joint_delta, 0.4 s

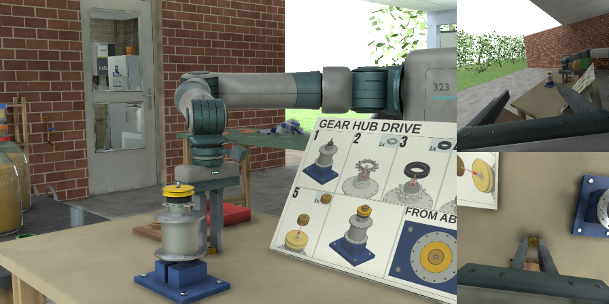R joints 92 65 -99 108 -92 82 -29, 549 -411 15, 0 0 -100, 95 -31 0, 24. L joints 43 42 8 87 -67 88 -42, 652 355 302, 35 -93 -10, -93 -35 4, 128. Torso joints 604. Base. Camera 1398 176 333, -84 -53 -12, -53 85 -1

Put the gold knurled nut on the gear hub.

R510501507502509514500476 B500500500
